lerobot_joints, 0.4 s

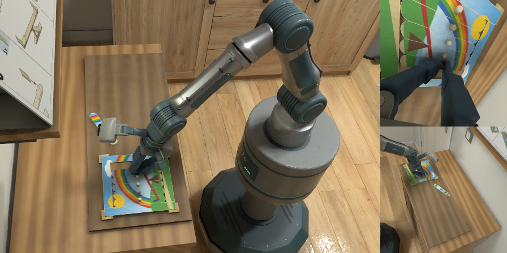R joints -8 22 109 -13 30 118, 613 55 34, 35 -6 -94, 92 -17 35, 9. Torso joints 45. Camera 800 729 1143, -29 -55 -78, -94 34 10
{"j1.pos": -8.1, "j2.pos": 22.1, "j3.pos": 108.6, "j4.pos": -12.7, "j5.pos": 30.0, "j6.pos": 118.4, "grip.pos": 10, "t1.pos": 45.1}

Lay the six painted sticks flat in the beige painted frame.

{"j1.pos": -8.1, "j2.pos": 21.9, "j3.pos": 108.5, "j4.pos": -12.6, "j5.pos": 30.4, "j6.pos": 118.2, "grip.pos": 16, "t1.pos": 45.1}
